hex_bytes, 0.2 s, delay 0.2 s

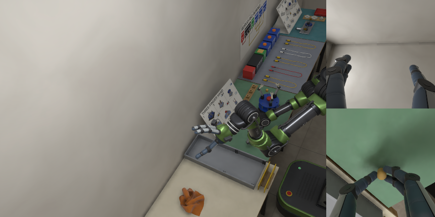R 310 1756 1185, 0 100 0, 93 0 36, 11, tips 0 -14 145, 12 14 147, -12 14 146. L -46 927 653, -92 -12 -37, -7 98 -17, 126, tips 0 75 145, 12 -74 147, -12 -74 146. Base. Camera 2592, -15 72 68, 98 20 0

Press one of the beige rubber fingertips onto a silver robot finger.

90197564D7EA80C7FCFFF8008008008008008008008008007FE7FA7F8800800800000800800800800800800800800800800800800
